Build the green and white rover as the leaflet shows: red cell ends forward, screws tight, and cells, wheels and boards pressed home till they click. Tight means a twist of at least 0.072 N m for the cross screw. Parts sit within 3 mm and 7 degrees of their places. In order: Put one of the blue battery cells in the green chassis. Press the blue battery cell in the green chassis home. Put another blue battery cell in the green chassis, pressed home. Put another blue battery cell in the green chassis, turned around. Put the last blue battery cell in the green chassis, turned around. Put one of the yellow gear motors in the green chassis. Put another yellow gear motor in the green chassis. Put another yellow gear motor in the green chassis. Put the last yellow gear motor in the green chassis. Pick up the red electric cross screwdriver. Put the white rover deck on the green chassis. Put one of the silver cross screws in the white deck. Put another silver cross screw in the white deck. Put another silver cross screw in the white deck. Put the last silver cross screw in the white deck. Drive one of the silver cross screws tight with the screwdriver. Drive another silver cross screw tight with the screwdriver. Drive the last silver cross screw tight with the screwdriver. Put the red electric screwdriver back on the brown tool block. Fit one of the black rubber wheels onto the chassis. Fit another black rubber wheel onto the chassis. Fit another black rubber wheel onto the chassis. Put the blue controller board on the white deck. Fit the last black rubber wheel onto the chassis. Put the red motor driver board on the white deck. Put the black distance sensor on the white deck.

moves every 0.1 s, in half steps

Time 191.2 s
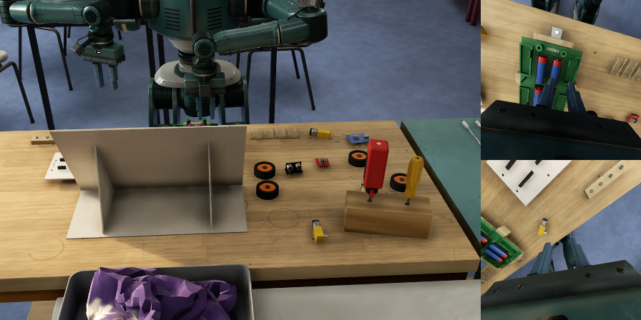C533 R404673612500600500407500537035e336626644 L476689599500600500600500507024e547627615

L574486509500470500504
L585498511502464500500
L591502512502462500500
L593506512500464500500
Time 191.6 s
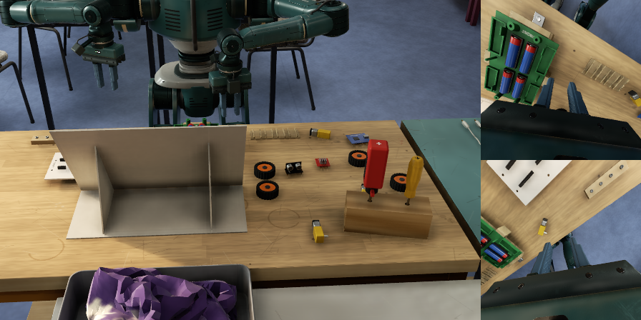C533 R404673612500600500407500537035e336627644 L494689601500600500595500532028e563626623

L591506514500464500500
L593504514500462498500
L595502513500462498500e567498569
L593504512500464500500e558498571
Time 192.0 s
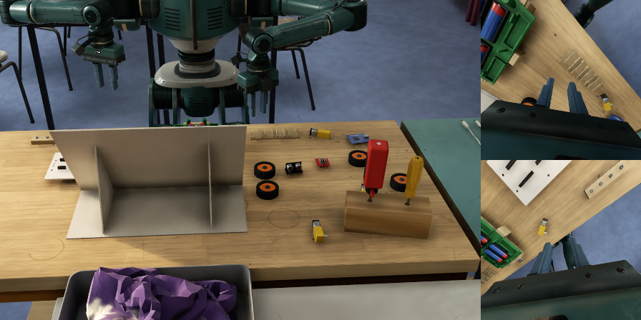C533 R404673612500600500407500537035e336626645 L514689603500600500583500556028e579627637

L591506514500464500500
L593506514500462498500
L595502513500462498504
L593504512500464500500
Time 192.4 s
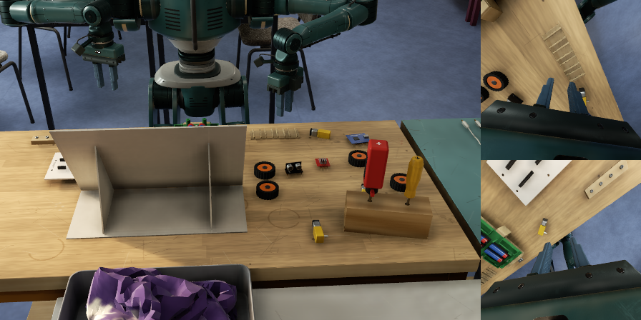C533 R404673612500600500407500537035e336626645 L533691606500600500564500577032e589628653

L591506512500464500500
L589506512502464500500
L587508511502464498500
L578516510500466498500
